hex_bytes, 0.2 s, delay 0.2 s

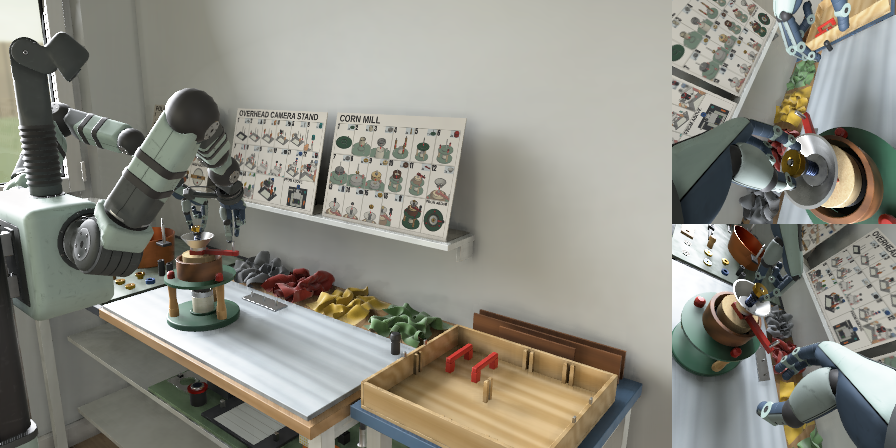R -261 374 1350, 0 100 0, 2 0 100, 39, tips 13 13 105, 20 65 106, 5 65 105, -8 34 55. L -378 386 1482, 0 100 0, -98 0 -21, 6, tips -2 -26 105, 27 -52 106, 6 -37 58, -8 -35 52. Base. Camera 657, 0 25 97, 100 1 0

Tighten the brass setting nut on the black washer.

800800800800800800836800800800800800800800800800800800800800800800800800800C218A28477FE75C7B77FE800800800800800800800800800
